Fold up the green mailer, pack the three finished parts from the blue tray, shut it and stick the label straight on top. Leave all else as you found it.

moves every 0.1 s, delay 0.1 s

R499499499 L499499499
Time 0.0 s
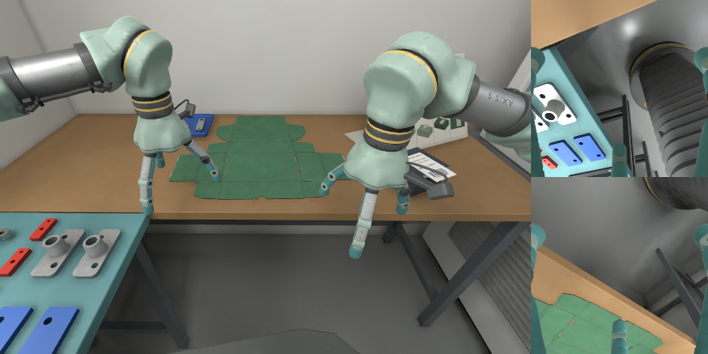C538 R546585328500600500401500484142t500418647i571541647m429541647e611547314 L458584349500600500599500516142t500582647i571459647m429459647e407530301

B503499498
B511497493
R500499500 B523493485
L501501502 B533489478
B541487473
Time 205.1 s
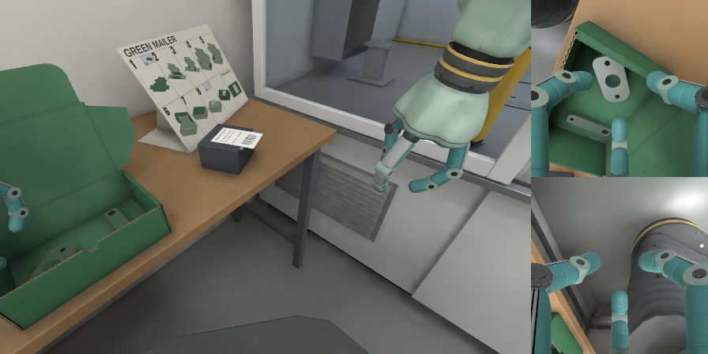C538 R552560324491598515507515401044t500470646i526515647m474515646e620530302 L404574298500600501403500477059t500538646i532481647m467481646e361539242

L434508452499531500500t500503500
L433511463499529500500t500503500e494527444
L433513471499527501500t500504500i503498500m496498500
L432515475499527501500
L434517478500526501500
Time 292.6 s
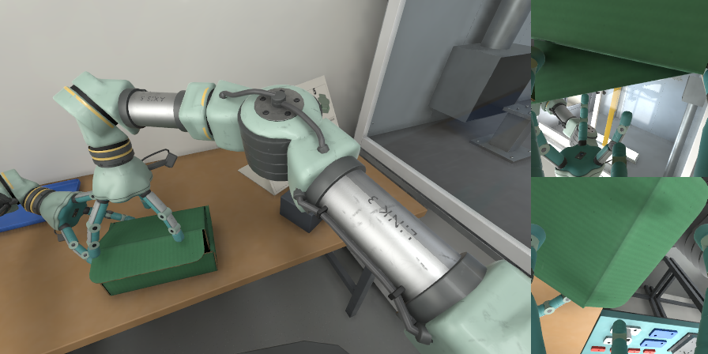C538 R443598331503599487524486404142t500418647i571541646m429541647e509539317 L418614347593533486489564576142t500582646i571459646m429459646e394578293

R510496509500499506500 L488495499500488506500
R517492517500499511500 L478493498500483510500
R521490524500499515500 L473492495501479511500t500495500i495502500m504503500
R525492528500499518500 L475493492500481511500i495503500
R527496531500499519500 L482498490498484509500t500491500i492504500m507505500
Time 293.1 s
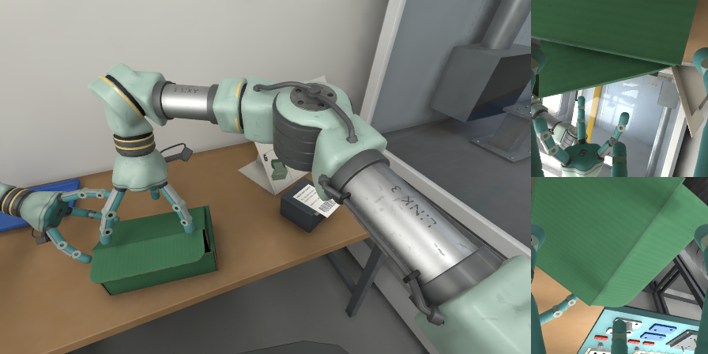C538 R449596339488598487527490404142t500418647i571541646m429541647e524540325 L409613347590544506466561571139t500578647i567461647m433461647e378577276

R527503530500499519500 L490502489496489506500t500489500i489506500m510506500
R525510530500499518500 L494505488495492503500t500490500i489506500m510506500
R523517528500499517500 L496506487494494500500t500493500i490506500m510505500
R521520527500499516500 L498507486494494498500t500495500i489506500m510506500
R518518522500499514500 L499507487494495498500t500495500i489506500m510506500
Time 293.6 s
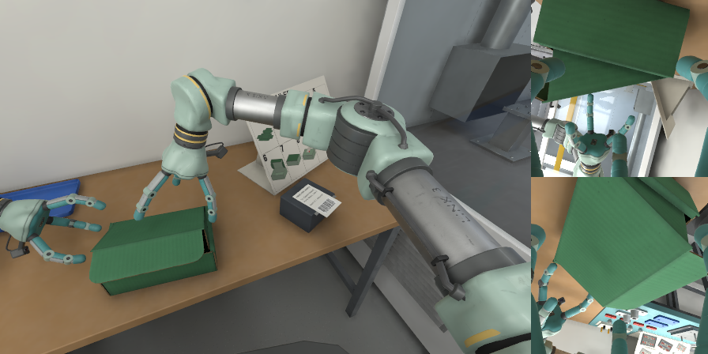C538 R458600351464592486530497405142t500418647i571541646m429541647e544551332 L405615342586548514454564561109t500565647i553470647m447469647e371578266

R515514517500500511500 L500507488495496498500t500494500i489506500m510506500
R510507509 L501503492496498499500t500492500i489506500m510506500
R506503504500500503500 Lt500491500i490506500m510506500
Lt500491500i495503500m510505500
Lt500491500i496503500m504502500
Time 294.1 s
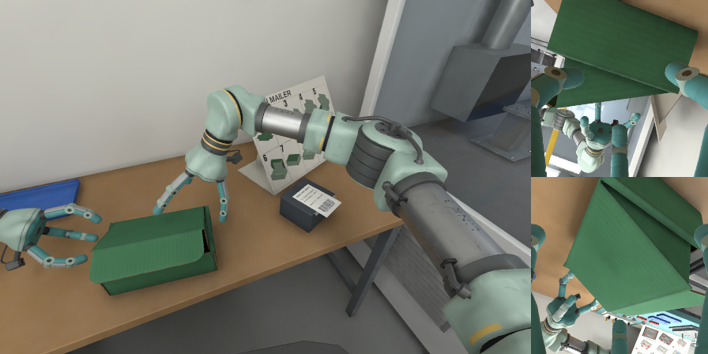C538 R461604356455588486531500405142t500418647i571541646m429541647e551557333 L405617340587548514453568556078t500553647i538478647m461478647e370579263

Lt500491500i497502500m504502500
Lt500489500
Lt500495499i491505498m510506498 B501501499
Lt500497500i499501500m501501500 B508506494
L501499499t500495499i494503499m506503499 B519513487
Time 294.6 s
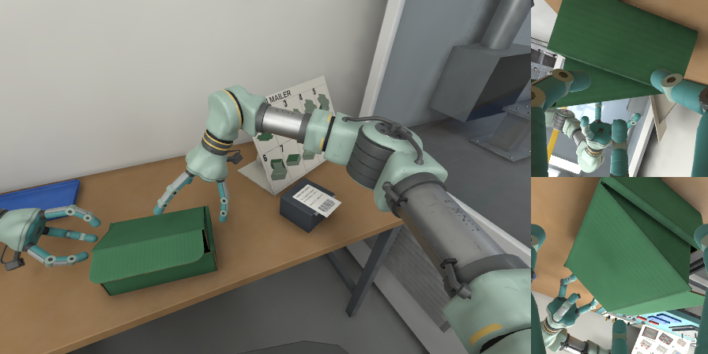C538 R461604356455588486531501405142t500418647i571541646m429541647e550557334 L404617340587548514453568556060t500542646i532482646m469482646e369579264

Lt500498500i503498501m497498501 B525517482
B523516483
B514509490
Lm498499500
hold
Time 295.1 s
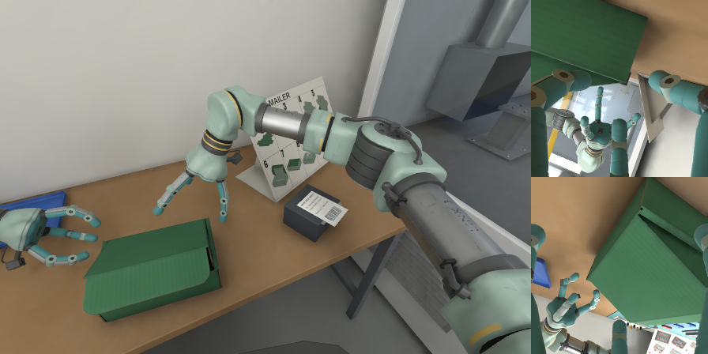C539 R462605355456588485531499405142t500418647i571541646m429541647e554557330 L406619339587547513454569556063t500540646i534480647m466480647e372578260

hold
hold
hold
hold
hold
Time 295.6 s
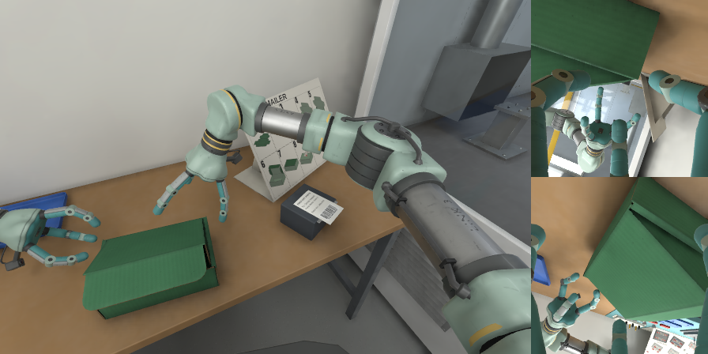C538 R461605356455588486531500405142t500418647i571541646m429541647e551557332 L404618340587548514453569556063t500540646i534480647m466480647e371579263

R503497497
hold
hold
hold
hold
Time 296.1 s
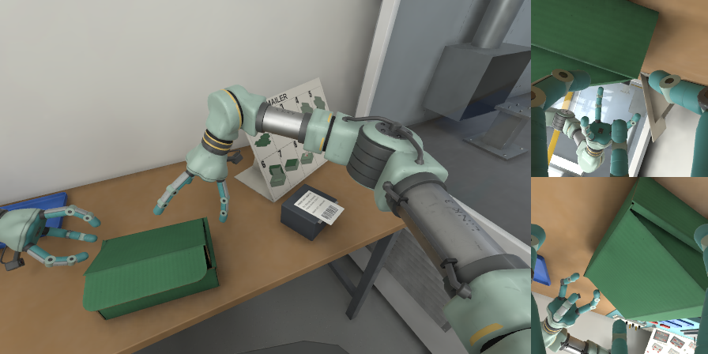C538 R461604356455588486531500405142t500418647i571541646m429541647e551557333 L404617340587548514453568556063t500540646i534480647m466480647e370579263

R499505498
R497511497
R493521495 L505498498
R490528495 L508498499501500500500
R489528494 L513499500502501501500
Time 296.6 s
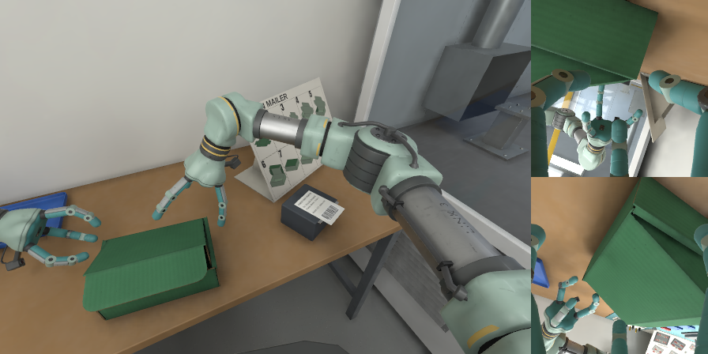C538 R459609355455588486531500405142t500418647i571541646m429541647e550559333 L405618340587548514453568556063t500540646i534480647m466480647e370579263

R489522495 L517500501503501501500
R493512496 L520500502503501501500
L520500502
L518501502503501501500
R501499498 L517502501504500501500
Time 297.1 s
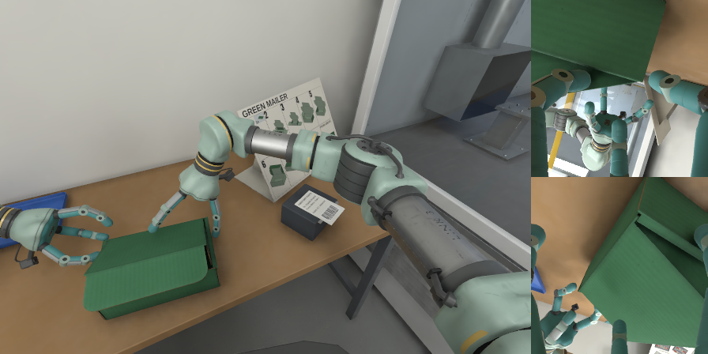C538 R456616354455588486531500405142t500418647i573542646m429541647e546565332 L412618341586548514453566559063t500540646i534480646m466480647e370580262

L516503500506500502500
L516504500507499503500
Ri495499502 L514504500507499503500
Ri494498503 L512504500507499503500
L509503500
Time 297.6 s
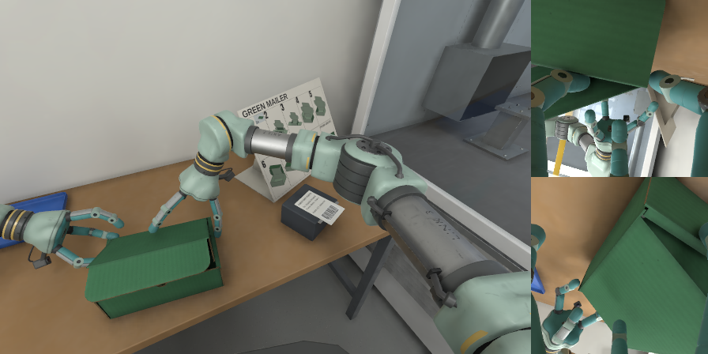C538 R456616354456588486531500405142t500418647i574542645m429541647e546564332 L417620342585550519451559564064t500540646i534478646m466480647e370582260

R501498499i493498503
R503492500i493498503 L503501500501499501500
R506483501i492498503 Li503503501
R510468502i492498503 Li503504501
R512456500500501499500i493498502
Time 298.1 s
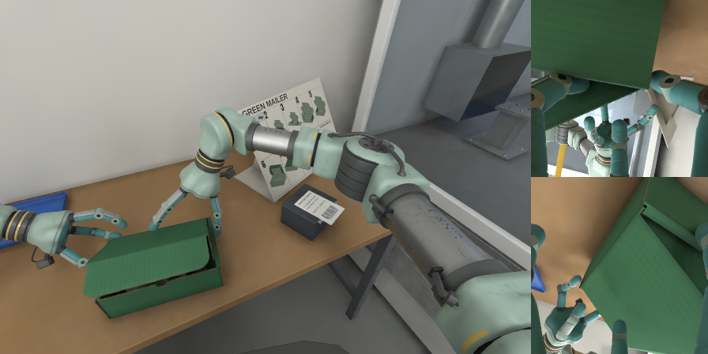C538 R457613355455588486531500405142t500418647i570541647m429541647e546563332 L418620342584551520450557565064t500540646i533477646m466480647e369582259

R508449491500500495500i500500499 Li503505501
R499445479500500491500i504501499
R490447466500499486500 Li504506500
R484452457501499483500i503501499
R479468447501498479500
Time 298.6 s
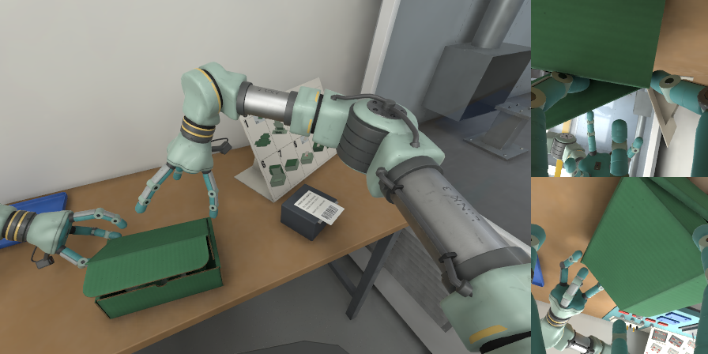C538 R456591346468594486531496405142t500418647i571541647m429541647e541543331 L418620342584551520450557565064t500540646i534478647m466480647e369582259

R476485440501498477500 Li504506500
R474502436501498476500
R475511438501499476500 Li504506500
R481519453501499482500 Li504507500
R489522471500500489500
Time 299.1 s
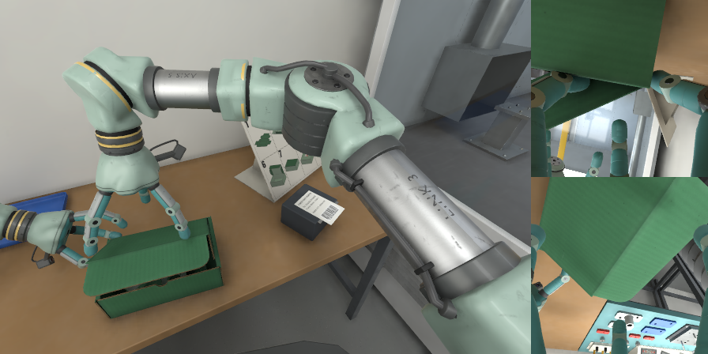C538 R447591322500599487530488406142t500418647i571541647m429541647e517533320 L418620342584551520450558565064t500540646i534479647m466480647e370582260

R497517487500500495500
R501509495 L503502500
Li504507500
hold
Li504507500
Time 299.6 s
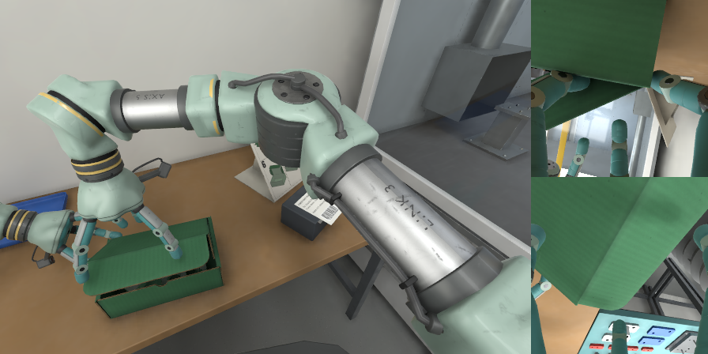C538 R446595319504599487530486405142t500418647i571541647m429541647e514535319 L418620342584551520450558565064t500540646i535479647m466480647e370582260

hold
R502501500 Li504507500
R503505500501500501500
R505511500503500501500
R507518499505500502500
R507523497505500502500
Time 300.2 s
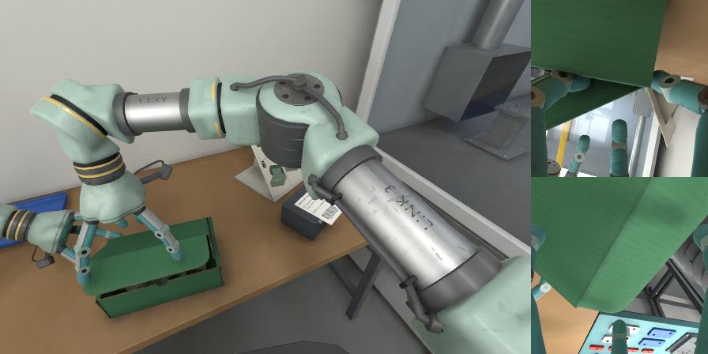C538 R446598319503599489530488405142t500418647i571541647m429541647e515536320 L418620342584551520450558565064t500540646i535480647m466480647e370582260

R507525495505500502500
R504526496507500502500 Li504507500
R502526499512500503500
R499524505513500504500i501500500
R498521511512500504500e501515503
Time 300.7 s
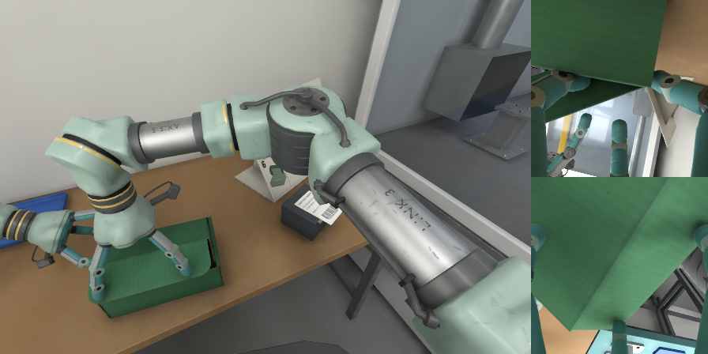C538 R447609319500600500530500405142t500418647i571542646m428542646e517541323 L418620342584551520450558564064t500540646i535480647m466480647e369582260

R496516518505500502500e497515501
R494510524496500499500i500498501m501497501
R493504525489500497500i500497501
R494500522487500496500i499496501m501495502 Lt500498500
R495498515489500497500i499495501m501494502 Lt500498500i500505500m501501500
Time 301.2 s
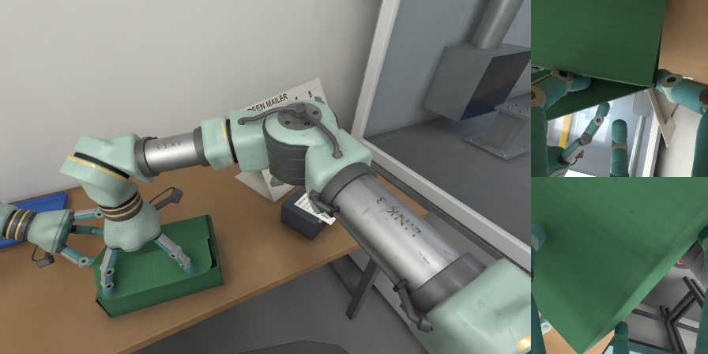C538 R445614326500600499530499405142t500418647i572544646m429545646e514546322 L418620342584551520450557565066t500543647i535480647m466480647e369582260

Rm501493502 Lt500495499i494505499m506503499
R499498503i499495501 Lt500493499i491506498m509505498
Rm501493501
Ri498496501 Lt500495499i496506499m502502499
Lt500497500i500504500m498499501
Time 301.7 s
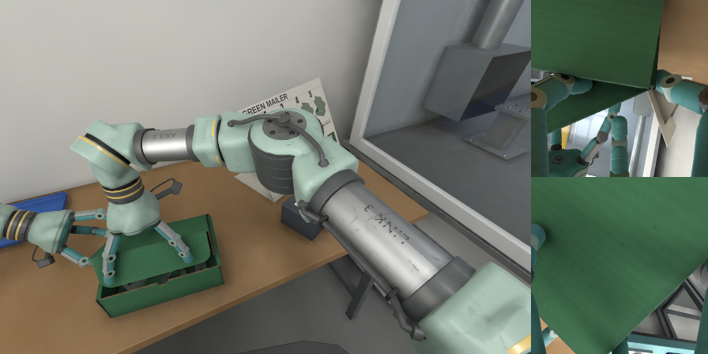C538 R444614329503600491530491405142t500418647i572541646m429542647e512547321 L418620342584551521449557565056t500541646i531480646m473484645e370582260

R501498500 Lt500499500i502504500m496498501
Rt500504500i494497501m504495501 L502501498500501499500i503502500m496497501
R498497498504500501500t500505500m504497500 L501500499497504498500t500499500m496498501
R495495495507500502500t500508500i491496500m508495500 L499499500494509496500t500499500i503501501
R493494492510500504500t500511500i489494500m511493500 L498499501492516495500
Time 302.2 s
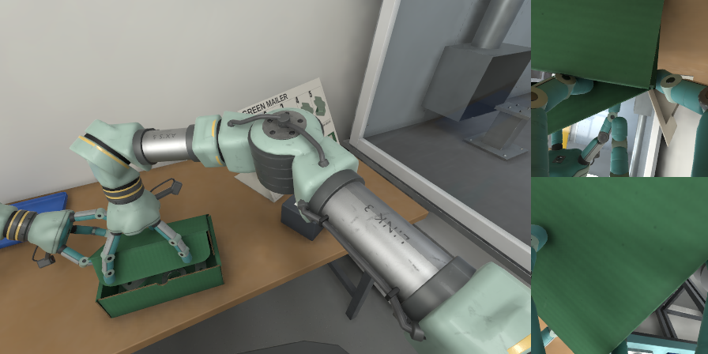C538 R444614329502600493530493405142t500422647i569540646m431541646e512546321 L418620342585550518452558565060t500542647i531480646m469482646e371582262

R492493491511500504500t500510500m510493501 L497498501490521493500t500499500m499499500
R493494491512500505500t500507500i489493501m511492501 L497497501491522493500i502501500m499499500
R493494491512500504500t500505500i495496501m505495501 L498496501492520494500
R494496491511500504500t500504499i495496500m508493500 L499494500495515495500t500499500
R496497492510500503500t500505499i495496500m503495500 L501494500497509497500
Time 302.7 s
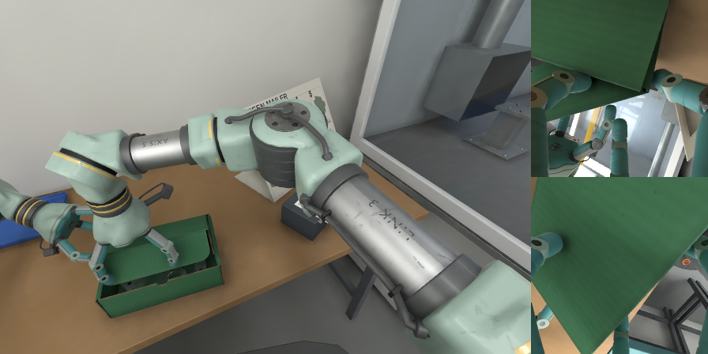C538 R441612326498600507531508405117t500434647i558535646m444535647e512544320 L416620342590543491474569568063t500542647i533480647m467481647e381580280

R497500493508500503500t500506500i490493500m503495500 Li499501500
R498501494508500503500t500507500i495496500m503495500 Lt500497500i500499500m498499500
R498503494509500503500t500508500i490493500m504495500 Lt500496500
R498504494510500504500t500507500i495496501m504496500
R499506493511500504500t500506500i490493500m504495500 Lt500495499
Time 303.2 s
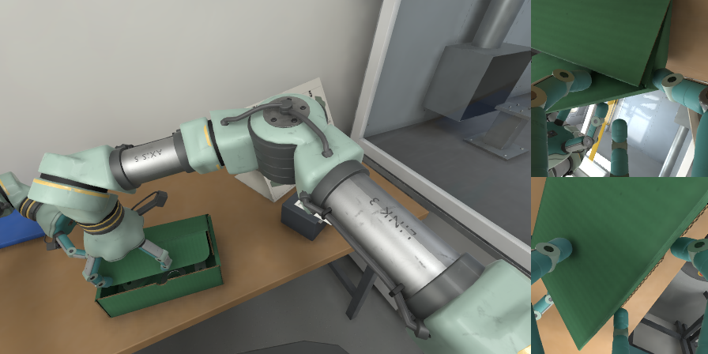C538 R439613324493597521530522407098t500445646i550530646m451530646e512542320 L416619343590541483481571568065t500543647i534480647m466480647e389578289

R499507491512500504500t500493500i495496500m504496500 Lt500495499
R500508489511500504500m504496500 Lt500494499
R500508490t500493500i496496500m504496500
R502507493504500501500t500505500i495496500m504496500 Lt500494499
R502505496t500518499i483489498m516489498
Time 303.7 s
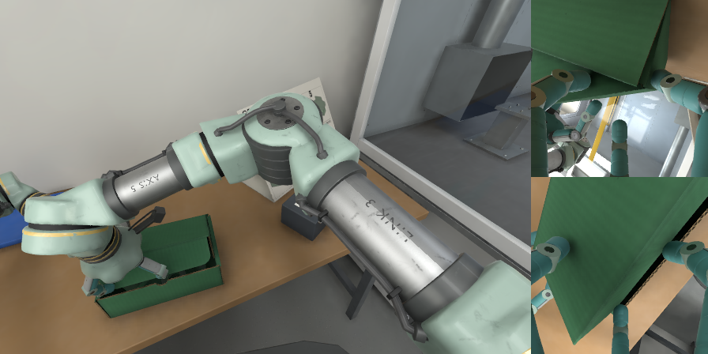C538 R438616321489593534529536411094t500439646i545527646m456527646e511542319 L416619343590541483481571568064t500541647i534480647m465480647e389578289

Rt500528497i472483493m528482493
Rt500519498i481488496m519487496
Rt500515498i489492498m512491498
Rt500508500i499498502m501497502
Rt500506500i502499502m498498502
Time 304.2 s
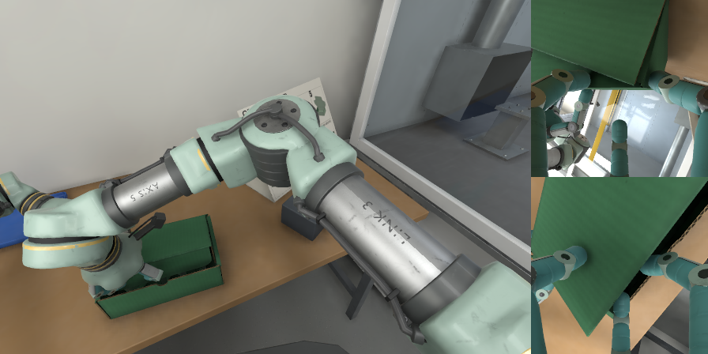C538 R438617320489593535529537412051t500458645i524516643m476517644e510542318 L416619343590541483481571568063t500539646i534480647m465480647e389578289

R502500498496500499500
R503502497491500497500t500503500i503499501
R505502498479500493500t500502500i504499501m496499501 Lt500497500
R506501499468500490500t500502500i504500501m496499501
R506502501466500490500t500501500i504499500m496499500 Lt500498500
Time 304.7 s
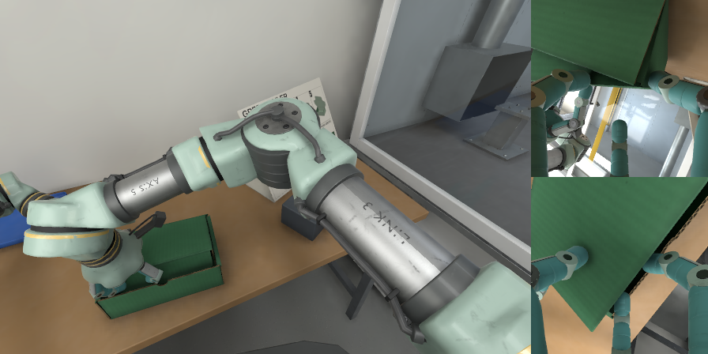C538 R439618319493597523530524408056t500458646i527519646m473519646e511545319 L416619343590541483481571568063t500539647i534480647m465480647e389578289

R503504501471500492500t500496500i511504500m489503500
R502505500482500495500t500503500i500499500m500498500
R501503498491500497500t500501500i505503500m495502500
R501500498t500494500i508504500m493504500 Lt500499500
Rt500492500 Lt500500499
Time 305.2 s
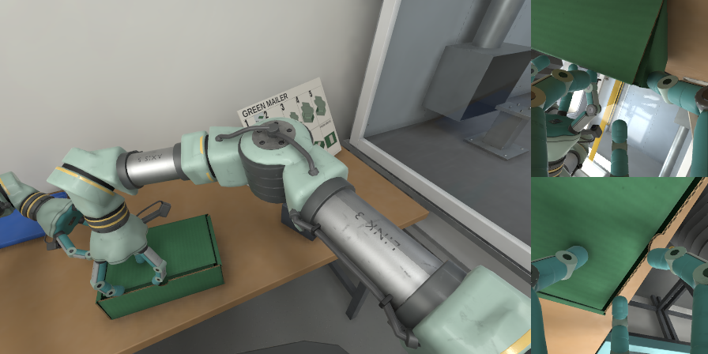C538 R440620319503600492531491405063t500458646i533520646m467520646e509550318 L416619342590541483481571568062t500538647i534480647m465480647e389578288

Rt500491500
Rm497501500
Rt500495500
Lt500500501
Rt500497501
Rt500499501 L503498496
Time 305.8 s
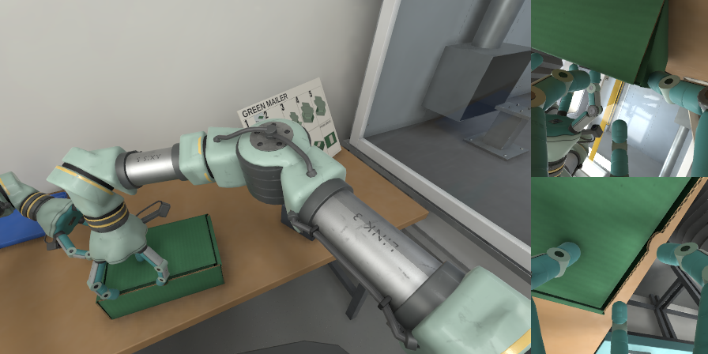C538 R440620319503600491531491405081t500450646i542524646m459524646e508550318 L416619343590541483481571568063t500539647i534480647m465480647e389578289

L503498495
L504498494
Rt500500501 Lt500500499
Rt500501500
hold
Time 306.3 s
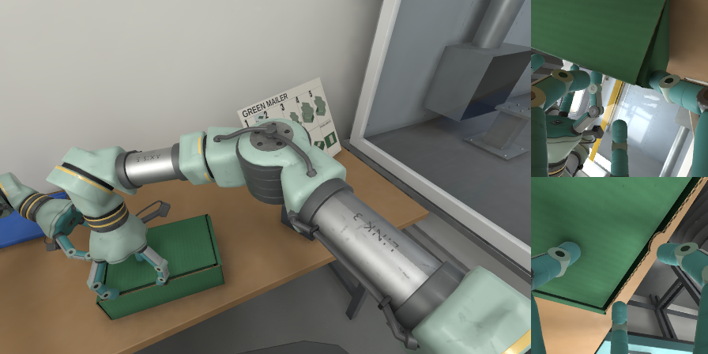C538 R440620319503600491531491405081t500450647i542524646m459524646e508550318 L416619342590541483481571568064t500540647i534480647m465480647e388578287

Rt500501500 Lt500499500
Rt500501500
R502498498 L502496497
R502492498 L500493498
R504484499500499501500t500502500 L496486498t500499501
R513473504503495502500 L492472497501501501500
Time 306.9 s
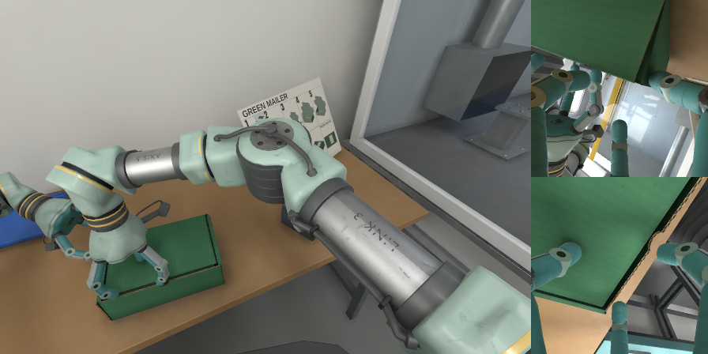C538 R440618318503600491531491405080t500451647i542524646m459524646e509549318 L415618342590541483481571568063t500540646i534480647m465480647e388577287

R527466508507488504500t500504499i497499500m502499500 L490461495504503503500t500496500i497502500m504502500
R545468514513480507500t500504499i494497500m506497499 L495461492513509508500t500496499i495503499m505503499
R560473518517473509500t500504500i497498500m504498500 L502469489522516514500t500496500i497502500m502501500
R569479521520469511500t500503500i496498500m504498500e585478525 L507480487529521519500t500495500i496503500m504502500
R573481522521466511500t500509499i491494499m509495499e594484520 L510487487533524521500i496502500
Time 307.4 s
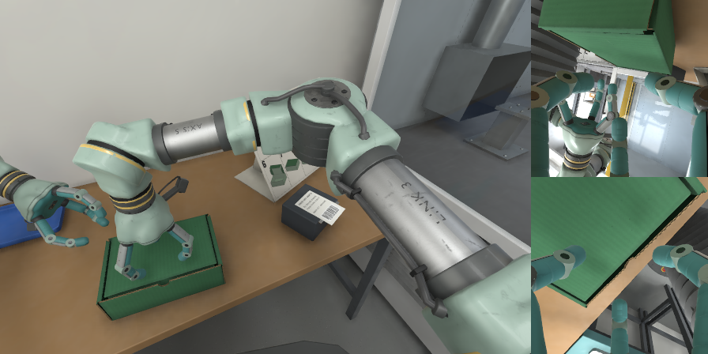C538 R458607325493599509556512418070t500457646i538522646m463521646e532537327 L413606340581556480484553583054t500535647i531482646m469482646e380567282

R575483522521465511500t500502500i498499500m502499500e598487512 L510492488534524522500t500495500i496502500m504502500
R576483522522465511500t500507499i491495499m509495499e605491503 L511494488534524522500t500495500i496502500m507504500
R577485522522465511500t500500501i500500501m499500501e612499494 L510494489534524522500t500495500i496502500m504502500
R578487522522465511500t500504500i495497500m505497500 L510494488534525522500t500495500i493504500m506504500
R579491522522465511500t500501501i501500501m499500501 L511494489534525521500t500495500i492505500
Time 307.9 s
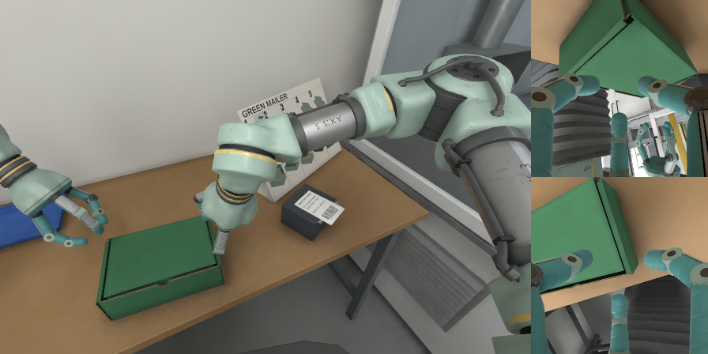C538 R488600336467589530583543464056t500463646i531518646m469518646e576534328 L415604335552585491508505600039t500527647i524486646m476486646e372561271

R578495522522466511500t500503499i495497499m505497499 L511495488534524521500t500491500m507504500
R573500521521467511500t500502500i499500500m500500501 L511496489532523520500t500489500i491506500m510506500
R568503520520469510500t500504499i494497499m505497499e592526442 L509496489530521519500t500494498i493504497m507504497
R560505518517473509500t500502501i499499501m501500501e571518445 L508497491525518515500t500498500i498501500m502501500
R551505516515478508500t500503500i496497500m505497499e550512454 L505498493517513511500t500498499i497501499m502501499
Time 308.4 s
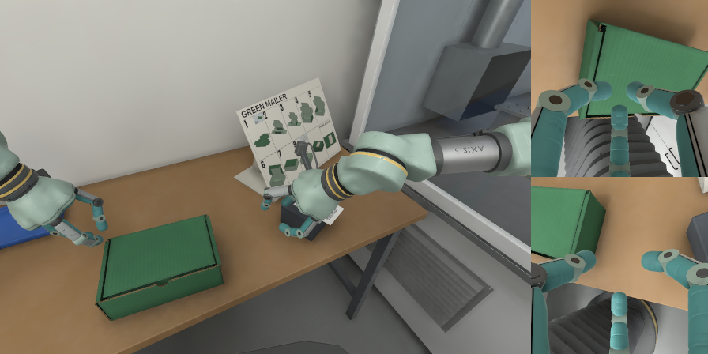C538 R516600345439573531579558518047t500467646i526515646m473515646e618545307 L418603332527594520543470585017t500517646i514492645m485492645e365559261

R542505513513481507500t500509498i489493496m512493496 L503499495511509507500t500489496i489506495m512507495
R537506513512483506500t500501500i501501500m499500500 L502500497508506505500t500498501i499501501m501501501
R536507513511483505500i501501501m498501501 L502500497507505504500t500498499i497502499m503502499
R536506513511483505500t500498501i505503502 Lt500505502i505497503m495497503
R536505513511483506500e515530482 Lt500502501i503499502m498499502
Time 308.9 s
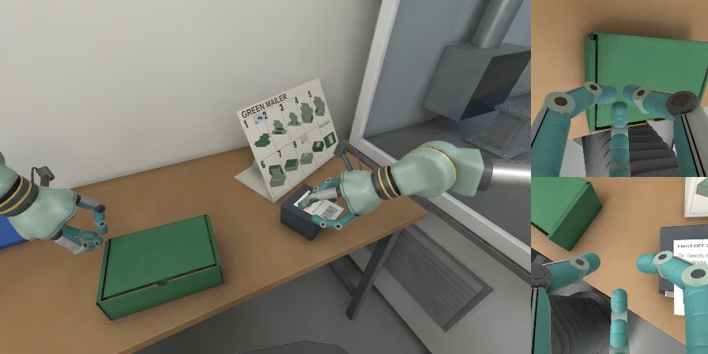C538 R533603351426563525566559547042t500469646i525514646m475514646e631552294 L419604331522593530554463576008t500513645i510494645m489494645e364559258

R536505512512483506500
R537506513512482506500t500504500i498499500m502499500e506532488
R541505514513480507500t500501500i497498499m503498499e503530493
R545506516514477508500t500508498i488493496m512493496e498531499
R547506516515477508500t500502499i497499499m503499499e493528507
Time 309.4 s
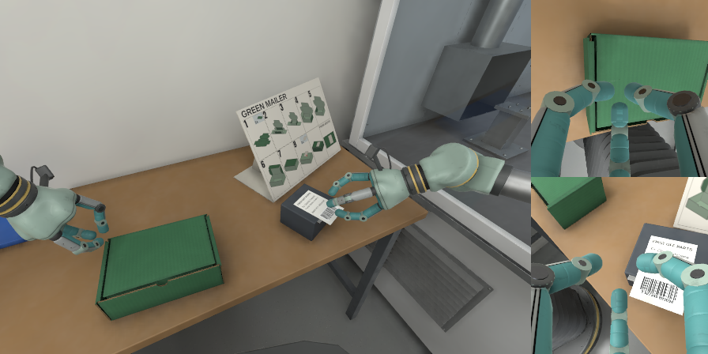C538 R547605356417554515548555568038t500472646i523513646m477513646e634562289 L419603331522593531554463575013t500514646i513493647m487493647e364559257

R543505514515478508500t500508498i491495497m509495497e489523513
R535503511512482506500t500498502i505503503m495503503e488517514
R521501506508489504500e491510511
R509499502
hold
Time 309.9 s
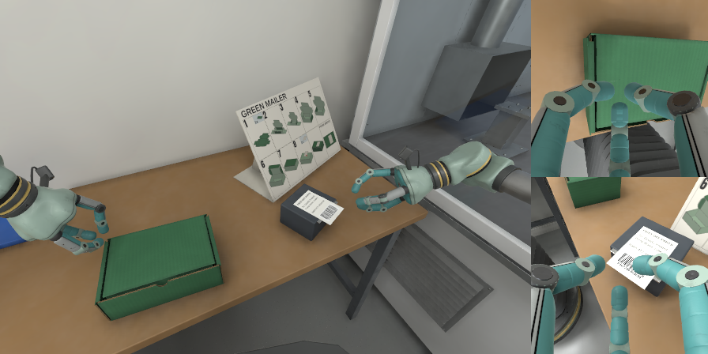C538 R561607361410544501523546586033t500475647i521512646m479512646e631570292 L419604331522593530554463576013t500514646i513493647m487493647e364559257

hold
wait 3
L499499499
L498500500
R498498498 L496500501
hold
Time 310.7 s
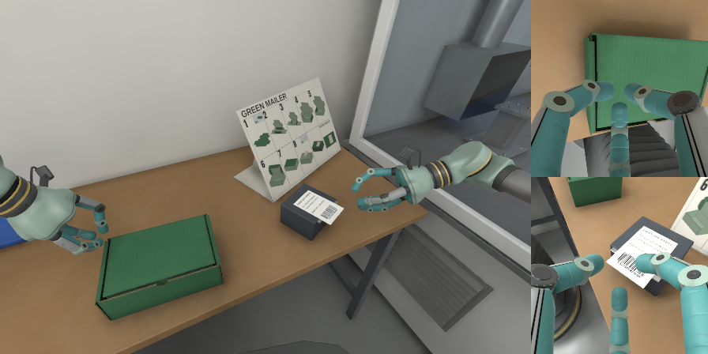C538 R562607361410544501523545586036t500474647i523513647m478513647e631570292 L418604331522593530554463576013t500514646i513493647m487493647e364559257

hold
R499499499
L500499499
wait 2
R500498499
L500498499
Re498504503 Le501503503
Re499507502 Le501505503
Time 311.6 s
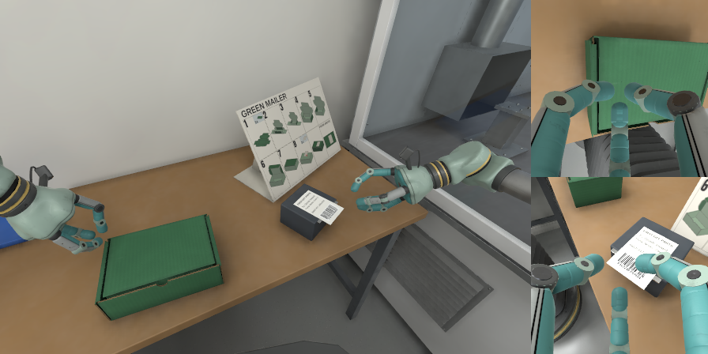C538 R561607361410544501523545586036t500474647i523513647m478513647e631570292 L418604332522593530554463576013t500514646i513493647m487493647e364559257

Re499509502 Le501509504
Re500511502 Le501509504
Re500512502 Le502510504
Re500514502 Le502511504
Re500515502 Le502512505
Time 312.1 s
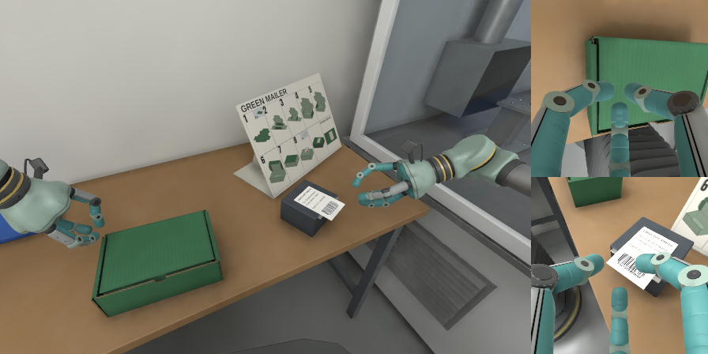C538 R561601361410544501523545586036t500474647i523513647m478513647e632569292 L418598332522593530554463576013t500514646i513493647m487493647e364557258

Re499516502 Le503514505
Re499516503 Le503513505
R499497499e499517503 Le503513505
Re499519503 Le503514506
Re498519503 Le504515506
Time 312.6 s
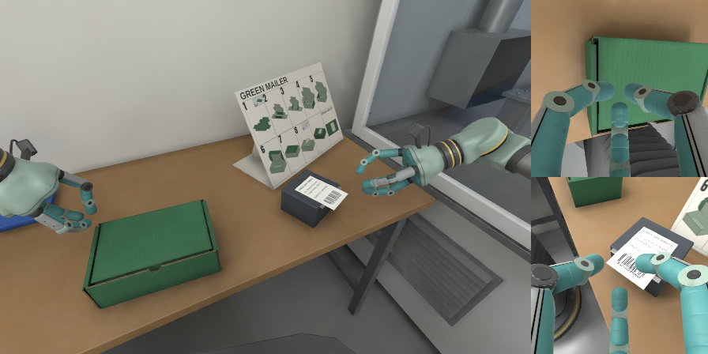C538 R561591361410544501523545586036t500474647i523513647m478513647e632566292 L418588332522593530554463576013t500514646i513493647m487493647e365553259

Re498518504 Le504514506
Re498519504 Le504514506
Re498519504 Le504513506
Re497518505 Le504512506
Re497516505 Le504511505
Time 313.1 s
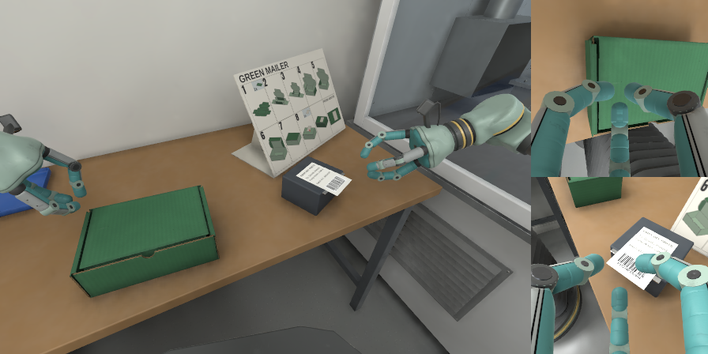C538 R561581361410544501523545586036t500474647i523513647m478513647e632562292 L418578332522593530554463576013t500514646i513493647m487493647e366547261

R500499499e497516505 Le504512505
Re497517505 Le505512505
Re497516505 L500499499e505511505
Re497514505 Le504509505
R500499498e497510504 Le503507504
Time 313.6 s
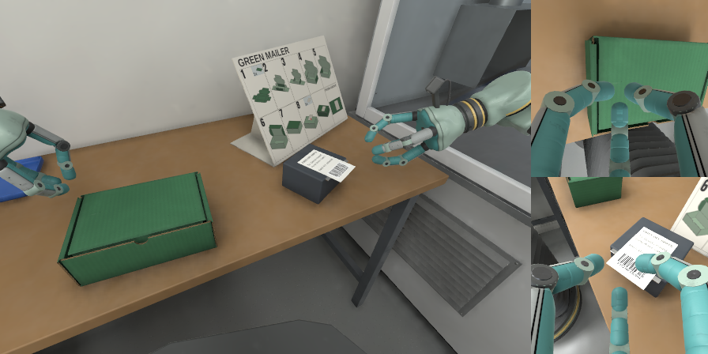C538 R561570361410544501523545586036t500474647i523513647m478513647e632558293 L418567332522593530554463576013t500514646i513493647m487493647e367542262

Re497507504 Le502505503
hold
hold
hold
hold
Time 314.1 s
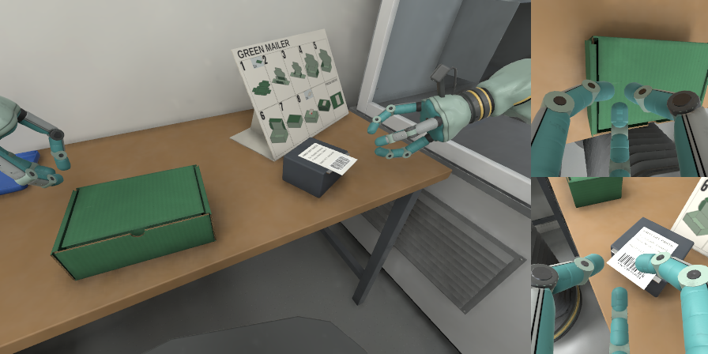C538 R561567361410544501523545586036t500474647i523513647m478513647e631557294 L418564332522593530554463576013t500514646i513493647m487493647e368540263

R497506500500500501500t500502499i498498499m503498499
R495513501t500505498i493496497m507496497
R491524502500499502500t500502499i497498499m503498499
R487532503500499502500t500504499i494497498m505497498
R483536504500499502500t500498501i502502501m497502501
R480534504500500502500
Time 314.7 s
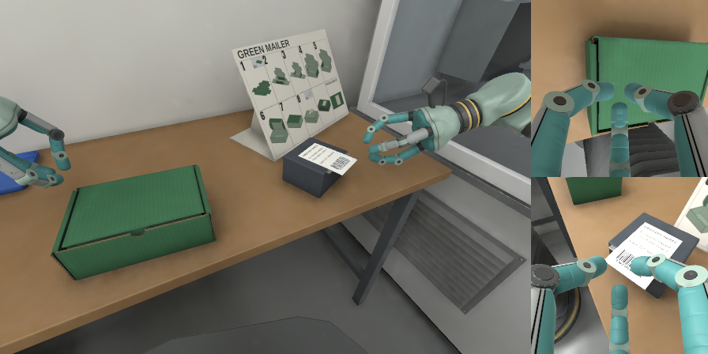C538 R559573362409543500522545586026t500478645i518510645m482510645e631560295 L418564332522593530554463576013t500514646i513493647m487493647e368540263

R477523505t500498501
R475511505500500501500i502501501
R477502505
R482499504t500504500i498498500m503498500
Ri496497500
